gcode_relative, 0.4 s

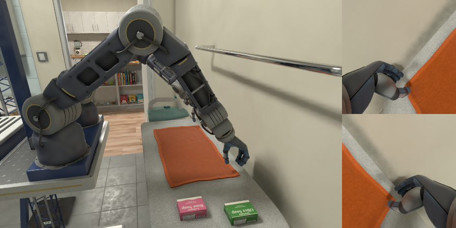R 774 -184 932, -6 0 -100, 100 1 -6, 28, tips 13 20 104, 18 61 105, 3 61 105, -10 60 102. L 769 210 930, -6 0 -100, -100 -1 6, 28, tips 13 -20 104, 18 -59 105, 3 -61 105, -11 -60 102. Camera 449 -755 1355, 16 92 -36, 98 -18 -1

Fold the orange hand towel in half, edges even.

T1 G91 G1 X6.3 Y17.4 Z-29.3 A0.2 B1.5 C0.7 S28.1
T1 M100 (thumb) 0.6 0.0 -0.4
T1 M100 (middle) 0.0 0.1 0.0
T2 G91 G1 X3.7 Y-21.2 Z-29.4 A0.1 B1.3 C0.9 S28.7
T2 M100 (thumb) 0.4 0.3 -0.2
T2 M100 (index) 0.0 -1.3 -0.5
T2 M100 (middle) 0.0 0.2 -0.2
